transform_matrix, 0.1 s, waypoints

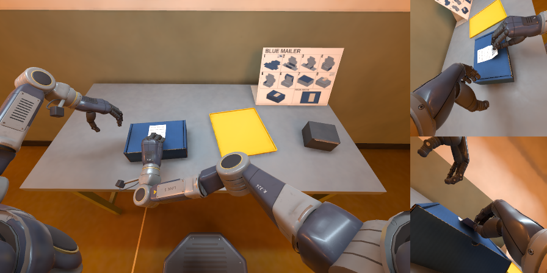R 504 215 105, 85 2 -53, 52 7 85, 0, tips 15 43 124, 21 53 125, 4 53 125, -12 48 121, -28 50 109. L 531 388 167, -7 8 -99, -50 86 10, 63, tips 15 -8 125, 21 -86 125, 4 -86 125, -13 -87 121, -27 -89 109. Base. Head 0 53. Camera 108 3 656, 60 0 -80, 0 -100 0
right matrix: -0.057 0.523 0.850 0.504 0.997 0.072 0.023 0.215 -0.050 0.849 -0.526 0.105; gripper: 0.000; thumb: 0.015 0.043 0.124; index: 0.021 0.053 0.125; middle: 0.004 0.053 0.125; ring: -0.012 0.048 0.121; little: -0.028 0.050 0.109
left matrix: -0.861 -0.504 -0.070 0.531 -0.509 0.857 0.080 0.388 0.020 0.104 -0.994 0.167; gripper: 0.063; thumb: 0.015 -0.008 0.125; index: 0.021 -0.086 0.125; middle: 0.004 -0.086 0.125; ring: -0.013 -0.087 0.121; little: -0.027 -0.089 0.109
base: 0.000 0.000 0.000
head: 0.001 0.920

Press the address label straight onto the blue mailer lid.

right matrix: -0.057 0.525 0.849 0.505 0.997 0.072 0.023 0.216 -0.049 0.848 -0.528 0.105; thumb: 0.017 0.059 0.116; index: 0.020 0.040 0.119; middle: 0.005 0.045 0.121; ring: -0.012 0.046 0.120
left matrix: -0.861 -0.505 -0.061 0.535 -0.509 0.857 0.076 0.373 0.014 0.097 -0.995 0.163; thumb: 0.015 -0.007 0.125
base: 0.000 0.001 0.001
head: 0.006 0.916
